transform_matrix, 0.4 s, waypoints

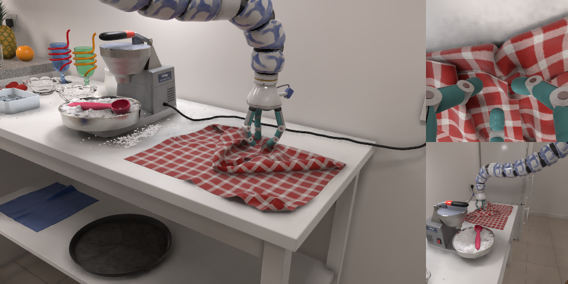R 758 -460 36, 0 1 -100, -76 -65 0, 37, tips 0 -27 147, 23 14 147, -23 14 147. Camera -137 -893 406, 78 51 -36, 56 -83 3
matrix: 0.650 -0.760 -0.004 0.758 -0.760 -0.650 0.006 -0.460 -0.007 -0.001 -1.000 0.036; gripper: 0.037; thumb: 0.000 -0.027 0.147; index: 0.023 0.014 0.147; middle: -0.023 0.014 0.147

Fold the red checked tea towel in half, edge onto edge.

matrix: 0.648 -0.762 0.002 0.758 -0.762 -0.648 0.002 -0.460 0.000 -0.003 -1.000 0.023; gripper: 0.038
